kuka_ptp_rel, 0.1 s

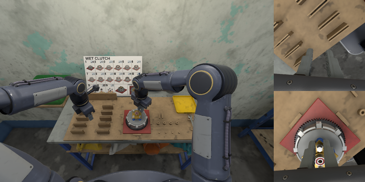R joints -22 46 2 88 -25 56 82, 490 -31 113, 0 0 -100, -68 -74 0, 14. L joints 23 19 28 109 -34 60 -22, 413 246 164, 0 0 -100, -71 -70 0, 24. Torso joints 587. Base. Camera 54 0 723, 70 -1 -72, -1 -100 0

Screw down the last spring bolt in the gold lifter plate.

R: PTP_REL {A1 1.61, A2 0.42, A3 2.58, A4 -0.30, A5 -2.07, A6 0.72, A7 -11.00}
